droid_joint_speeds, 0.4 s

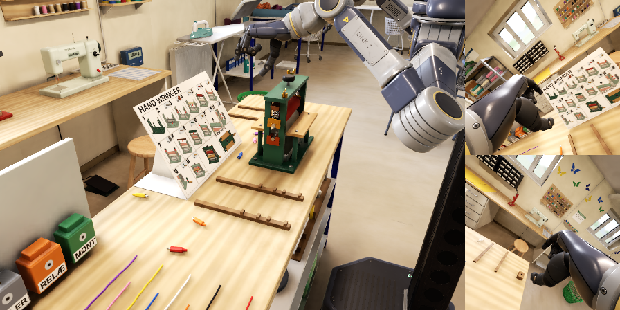R joints 87 76 -57 117 66 -68 23, 483 -360 388, 42 0 -91, 91 0 42, 40, tips 15 9 124, 15 84 125, 6 44 74, -10 41 66, -22 39 60. L joints 86 76 -57 116 65 -68 23, 488 357 389, 42 0 -91, -91 0 -42, 40, tips 15 -9 124, 15 -85 126, 6 -44 74, -10 -40 66, -21 -39 60. Torso joints 680. Base. Camera 157 1184 600, 37 -80 -47, -91 -42 0

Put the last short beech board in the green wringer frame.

done
